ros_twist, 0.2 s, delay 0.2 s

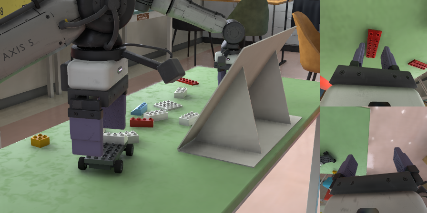R 402 -382 921, 0 0 -100, 0 -100 0, 94. L 512 644 743, 0 -1 -100, -92 40 0, 44. Base. Camera 602 -987 1151, -19 94 -29, 98 20 2

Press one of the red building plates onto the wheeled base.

right_twist: {linear: {x: 0.000, y: 0.000, z: 0.000}, angular: {x: 0.00, y: 0.00, z: 0.00}}
right_gripper: {position: 0.094}
left_twist: {linear: {x: 0.004, y: 0.002, z: -0.018}, angular: {x: 0.00, y: 0.00, z: 0.00}}
left_gripper: {position: 0.044}
cmd_vel: {linear: {x: 0.000, y: 0.000}, angular: {z: 0.00}}
